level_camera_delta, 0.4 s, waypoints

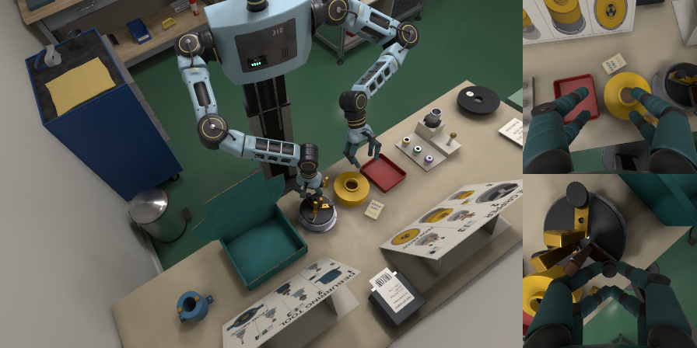R 29 1041 575, 0 100 0, -95 0 31, 13, tips 19 -15 130, 19 14 130, -19 5 127, -19 -5 127. L 229 967 651, 19 87 -46, -92 -1 -39, 56, tips 19 36 131, 19 -36 131, -19 -36 131, -19 36 131. Base. Camera 1138, -12 84 54, 99 15 0

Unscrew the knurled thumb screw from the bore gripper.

R481500496499377500487t500525487i500463474m500473481r500527481 L500500500500500500500t500500500i500500500m500500500r500500500
